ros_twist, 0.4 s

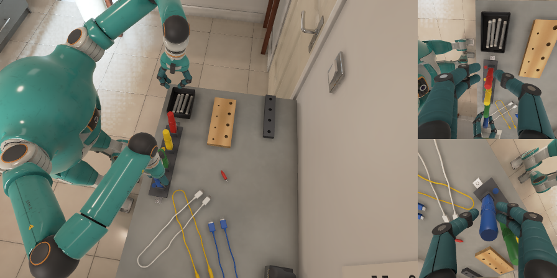R 438 -167 115, 0 0 -100, -83 56 0, 30, tips 0 -24 146, 12 23 147, -12 23 146. L 439 141 224, -13 0 -99, 99 0 -13, 24, tips 0 21 145, 12 -20 146, -12 -20 146. Base. Camera 639 -433 948, -6 46 -89, 99 15 2

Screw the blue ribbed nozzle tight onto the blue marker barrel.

right_twist: {linear: {x: 0.001, y: 0.005, z: 0.001}, angular: {x: 0.00, y: 0.00, z: 2.08}}
right_gripper: {position: 0.031}
right_thumb: {thumb_x: 0.000, thumb_y: 0.000, thumb_z: 0.000}
right_index: {index_x: 0.000, index_y: 0.000, index_z: 0.000}
right_middle: {middle_x: 0.000, middle_y: 0.000, middle_z: 0.000}
left_twist: {linear: {x: 0.000, y: 0.000, z: 0.000}, angular: {x: 0.00, y: 0.00, z: 0.00}}
left_gripper: {position: 0.024}
left_thumb: {thumb_x: 0.000, thumb_y: 0.000, thumb_z: 0.000}
left_index: {index_x: 0.000, index_y: 0.000, index_z: 0.000}
left_middle: {middle_x: 0.000, middle_y: 0.000, middle_z: 0.000}
cmd_vel: {linear: {x: 0.000, y: 0.000}, angular: {z: 0.000}}
